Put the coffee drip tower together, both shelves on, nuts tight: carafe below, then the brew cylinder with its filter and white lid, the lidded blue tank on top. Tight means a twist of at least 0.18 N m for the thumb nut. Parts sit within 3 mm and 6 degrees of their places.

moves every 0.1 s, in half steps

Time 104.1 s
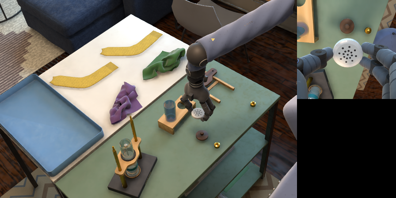C547 R512840537500600500580500440049t500464676i515536678m485536678e609722563

R434446456e450422458
R435446452e454432460
R435450452e457452468
R435450457e459462468
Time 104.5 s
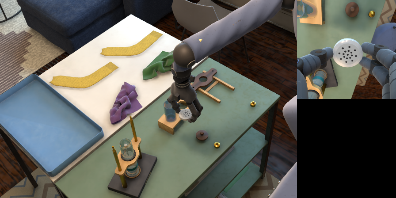C547 R498828526500600500580500440049t500464676i515536678m485536678e596710555

R435448459e460462467
R433448458e458462464
R432448455e455440450
R432446455e458426438
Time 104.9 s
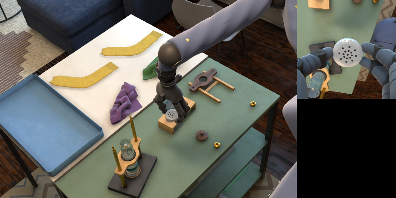C547 R484816517500600500580500440049t500464676i515536678m485536678e584702546

R432446455e461438441
R430452459
R424458463
R415474466
